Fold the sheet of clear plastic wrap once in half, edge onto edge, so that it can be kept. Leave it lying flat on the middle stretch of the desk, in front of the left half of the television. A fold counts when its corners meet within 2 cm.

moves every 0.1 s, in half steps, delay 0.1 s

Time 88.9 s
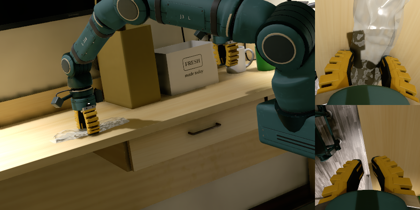C515 R536582659500600500449500586018e570485598 L426609619500600500447500585047e479520567

L504490500495500497500
L513472505491500495500
L525458517488502493500
L536458526488502493500
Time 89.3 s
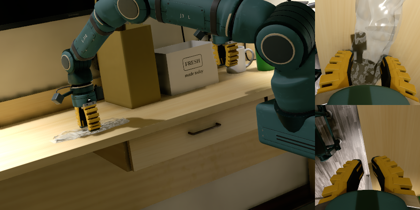C515 R536582659500600500449500586018e570485598 L429605620503600495448506585048e480518569

L546466532486502492500
L552478533486500492500
L551492532486500492500
L542504527488500493500
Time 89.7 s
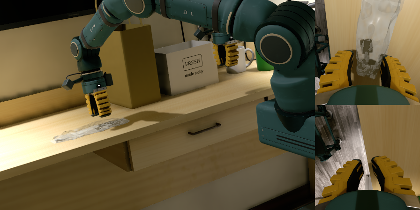C515 R536582659500600500449500586018e570485598 L438600627508599486449516584048e485517575

L524508514
hold
hold
hold
